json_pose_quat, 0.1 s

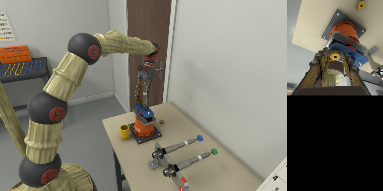R 558 169 1015, -36 -19 -92, 45 -89 1, 34. Camera 130 -501 1506, 47 72 -51, 84 -54 2
{"arm": {"position": [0.558, 0.169, 1.015], "rotation": [0.051, 0.952, 0.228, -0.199], "gripper": 0.034}}

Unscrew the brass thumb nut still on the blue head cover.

{"arm": {"position": [0.558, 0.165, 1.016], "rotation": [0.002, 0.978, 0.011, -0.206]}}
